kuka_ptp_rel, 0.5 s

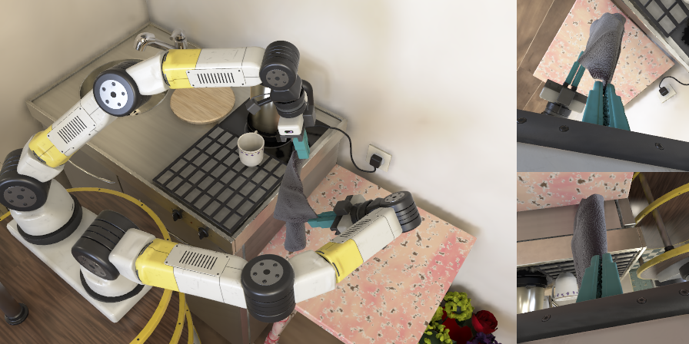R joints 79 70 80 67 -32 105 -108, 492 -454 977, -12 74 -66, -99 -17 -1, 3. L joints -45 51 27 41 -27 86 -1, 512 -390 1189, 14 -19 -97, 89 46 4, 4. Camera -178 -810 2089, 49 40 -77, 62 -79 -1

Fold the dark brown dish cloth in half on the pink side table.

R: PTP_REL {A1 -5.21, A2 -3.55, A3 -1.71, A4 -14.58, A5 -5.08, A6 3.85, A7 -6.28}
R: GRIP(0.3)
L: PTP_REL {A1 0.11, A2 -0.33, A3 -3.58, A4 0.51, A5 1.91, A6 -4.48, A7 18.24}
L: GRIP(0.0)
